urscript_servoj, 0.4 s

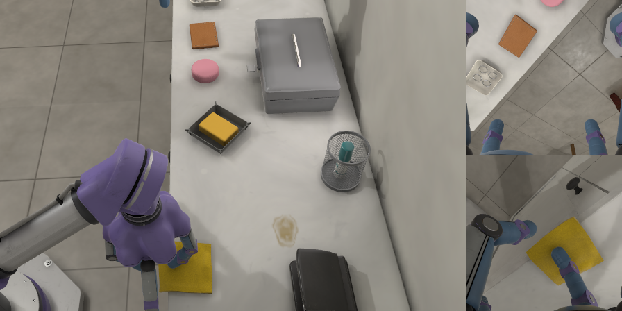R joints 14 14 99 75 -149 77, 535 -340 827, -1 0 -100, 97 -25 -1, 36, tips 0 -27 179, 146 0 157, -1 29 180, -146 0 158. L joints 57 -3 60 68 -160 141, 738 224 1023, 0 0 -100, -36 -93 0, 195, tips 0 110 179, 110 0 179, 0 -110 179, -110 0 179. Camera 536 -744 1650, 20 56 -80, 94 -34 0
servoj([0.2392, 0.2389, 1.7244, 1.3121, -2.5954, 1.3523]) # right
rq_move(208) # right
set_thumb([0.000, -0.027, 0.179]) # right
set_index([0.146, 0.000, 0.157]) # right
set_middle([-0.001, 0.029, 0.180]) # right
set_ring([-0.146, 0.000, 0.158]) # right
servoj([0.9865, -0.0570, 1.0548, 1.1922, -2.7874, 2.4646]) # left
rq_move(0) # left
set_thumb([0.000, 0.110, 0.179]) # left
set_index([0.110, 0.000, 0.179]) # left
set_middle([0.000, -0.110, 0.179]) # left
set_ring([-0.110, 0.000, 0.179]) # left

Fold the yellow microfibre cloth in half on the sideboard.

servoj([0.0927, 0.2342, 1.8949, 1.0026, -2.2691, 1.1580]) # right
rq_move(209) # right
set_middle([0.000, 0.028, 0.179]) # right
